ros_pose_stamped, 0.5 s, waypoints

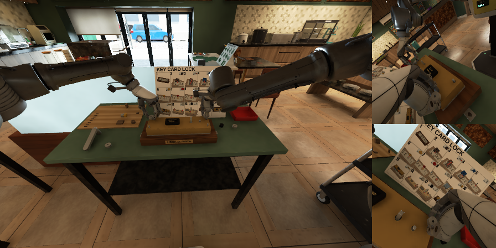R 659 -132 96, -1 -1 -100, 100 2 -1, 17, tips 16 32 134, 26 65 136, 6 65 135, -11 43 68. L 660 140 96, 0 1 -100, 22 98 1, 16, tips 16 -34 134, 26 -68 135, 7 -66 135, -11 -44 64. Base. Camera 142 -4 444, 79 -4 -62, -6 -100 0
right_pose: {position: {x: 0.6585, y: -0.1321, z: 0.0958}, orientation: {x: 0.699, y: 0.715, z: -0.006, w: 0.002}}
right_gripper: {position: 0.0169}
right_thumb: {thumb_x: 0.0155, thumb_y: 0.0321, thumb_z: 0.1339}
right_index: {index_x: 0.0256, index_y: 0.0653, index_z: 0.1359}
right_middle: {middle_x: 0.0061, middle_y: 0.0651, middle_z: 0.1346}
right_ring: {ring_x: -0.0108, ring_y: 0.0435, ring_z: 0.0683}
left_pose: {position: {x: 0.6603, y: 0.1397, z: 0.0956}, orientation: {x: -0.109, y: -0.994, z: -0.005, w: 0.002}}
left_gripper: {position: 0.0164}
left_thumb: {thumb_x: 0.0158, thumb_y: -0.0341, thumb_z: 0.1342}
left_index: {index_x: 0.0256, index_y: -0.0676, index_z: 0.1351}
left_middle: {middle_x: 0.0070, middle_y: -0.0657, middle_z: 0.1354}
left_ring: {ring_x: -0.0106, ring_y: -0.0441, ring_z: 0.0636}
base: {forward: 0.0000, left: 0.0000, turn_left: 0.000}

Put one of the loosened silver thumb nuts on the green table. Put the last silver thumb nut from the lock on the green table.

right_pose: {position: {x: 0.6580, y: -0.1337, z: 0.0954}, orientation: {x: 0.397, y: 0.918, z: -0.002, w: 0.000}}
right_gripper: {position: 0.0012}
right_thumb: {thumb_x: 0.0166, thumb_y: 0.0482, thumb_z: 0.1289}
right_index: {index_x: 0.0236, index_y: 0.0533, index_z: 0.1319}
right_middle: {middle_x: 0.0061, middle_y: 0.0581, middle_z: 0.1326}
right_ring: {ring_x: -0.0107, ring_y: 0.0445, ring_z: 0.0625}
left_pose: {position: {x: 0.6600, y: 0.1408, z: 0.0951}, orientation: {x: 0.254, y: -0.967, z: -0.002, w: -0.001}}
left_gripper: {position: 0.0014}
left_thumb: {thumb_x: 0.0169, thumb_y: -0.0514, thumb_z: 0.1290}
left_index: {index_x: 0.0246, index_y: -0.0590, index_z: 0.1323}
left_middle: {middle_x: 0.0065, middle_y: -0.0583, middle_z: 0.1319}
left_ring: {ring_x: -0.0116, ring_y: -0.0460, ring_z: 0.0605}
base: {forward: -0.0001, left: 0.0000, turn_left: 0.000}
